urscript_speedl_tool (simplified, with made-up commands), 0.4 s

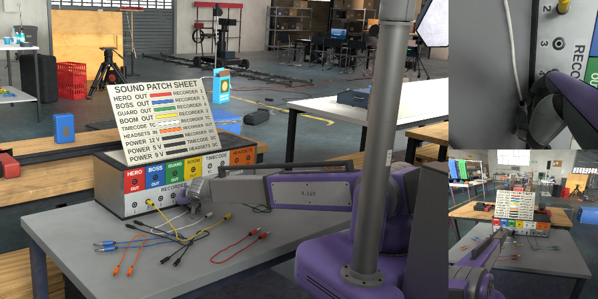R -91 749 1753, 36 68 64, -87 0 49, 0, tips 17 35 104, 19 59 104, 6 36 87, -8 32 78, -18 32 70. Base. Camera 751, 1 28 96, 100 -4 0

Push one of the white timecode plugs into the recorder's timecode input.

speedl(in_tool([0.002, 0.000, 0.000, 0.00, 0.00, 0.00]), a=5)
rq_move(254)
set_thumb([-0.001, 0.000, -0.004])
set_index([-0.001, -0.003, -0.003])
set_middle([0.000, -0.004, -0.009])
set_ring([0.000, -0.002, -0.007])
set_little([0.003, -0.002, -0.010])
set_base([0.000, 0.000, 0.000])
